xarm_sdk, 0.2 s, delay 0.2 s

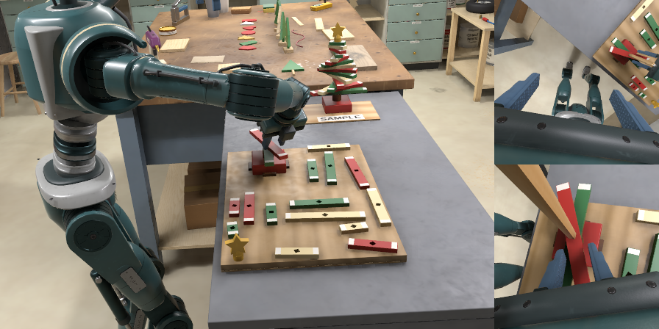R 442 -156 107, 2 57 -82, 100 -6 -1, 36. L 402 112 430, 0 0 -100, 0 -100 0, 110. Base. Camera -139 -1273 708, 36 81 -47, 90 -44 -7
right.set_servo_cartesian([442.1, -156.4, 107.1, -179.2, -34.9, 86.2])
right.set_gripper_position(277)
left.set_servo_cartesian([401.9, 111.8, 430.2, 180.0, 0.0, 0.1])
left.set_gripper_position(850)
base.move(0.0, 0.0, 0.0)

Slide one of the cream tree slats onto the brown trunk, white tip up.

right.set_servo_cartesian([446.7, -215.5, 124.0, -179.4, -33.6, 97.0])
left.set_servo_cartesian([401.5, 111.6, 430.4, 180.0, 0.0, 0.1])
